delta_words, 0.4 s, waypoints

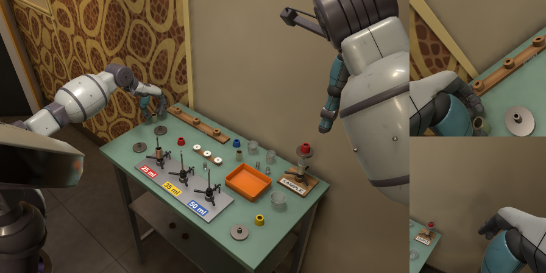R 260 389 550, 0 100 0, 75 0 66, 119, tips 21 -13 152, 30 130 154, 6 130 155. L -237 887 1243, 0 100 -1, -75 0 -66, 34, tips 21 -31 153, 33 -85 155, 9 -85 155. Base. Camera 934, -1 63 77, 100 2 0

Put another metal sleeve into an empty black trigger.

R right 0t500500500 L right 1 down 11 tipaway 0t500501500i500500500m500500500 B500500500
